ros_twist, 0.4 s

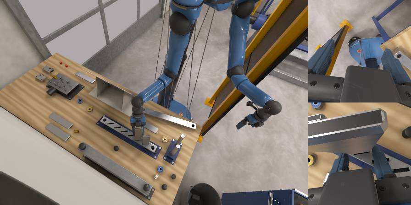R 293 -545 939, 53 -23 -82, -39 -92 1, 47. L 598 55 1066, 0 0 -100, -33 -95 0, 94. Base. Camera 616 -702 1884, -43 33 -84, 48 87 9

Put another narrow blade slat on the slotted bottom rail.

right_twist: {linear: {x: -0.002, y: 0.002, z: -0.030}, angular: {x: 0.00, y: 0.00, z: 0.00}}
right_gripper: {position: 0.034}
left_twist: {linear: {x: 0.000, y: 0.000, z: 0.000}, angular: {x: 0.00, y: 0.00, z: 0.00}}
left_gripper: {position: 0.094}
cmd_vel: {linear: {x: 0.000, y: 0.000}, angular: {z: 0.000}}
